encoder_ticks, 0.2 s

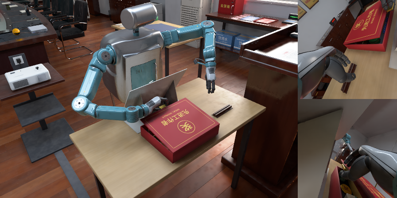R joints 36 49 -47 106 134 -46 -74, 403 -70 121, -8 74 -67, 18 67 72, 26, tips 15 26 124, 21 67 125, 4 67 125. L joints 122 68 -124 122 75 -40 25, 478 247 142, 0 0 -100, -82 58 0, 36, tips 15 -21 124, 21 -72 125, 4 -72 125. Torso joints 258. Base. Camera 1226 -771 854, -68 50 -53, 62 79 -5
2462,2605,1517,3259,3577,1528,1205,26,15,26,124,21,67,125,4,67,125,3435,2819,636,3433,2896,1597,2335,36,15,-21,124,21,-72,125,4,-72,125,258,0,0,2048

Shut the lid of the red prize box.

2412,2601,1533,3266,3555,1555,1135,25,15,28,125,21,67,125,4,67,125,3435,2819,636,3434,2895,1597,2336,36,15,-21,124,21,-72,125,4,-72,125,258,0,0,2048
